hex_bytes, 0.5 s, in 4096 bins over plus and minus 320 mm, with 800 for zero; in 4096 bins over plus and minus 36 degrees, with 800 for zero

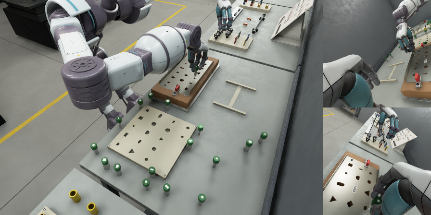R 170 597 876, 2 100 2, 70 -2 71, 13, tips 22 39 153, 34 73 155, 8 73 154. L 357 538 1198, 7 91 -40, -14 41 90, 50, tips 21 -23 154, 30 -93 154, 6 -93 154. Base. Camera 1567, 0 71 70, 100 0 0

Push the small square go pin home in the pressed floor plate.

80D810832800800800FF280080080080080080080080080080080080080080080095B800800800800800800800800800800800800
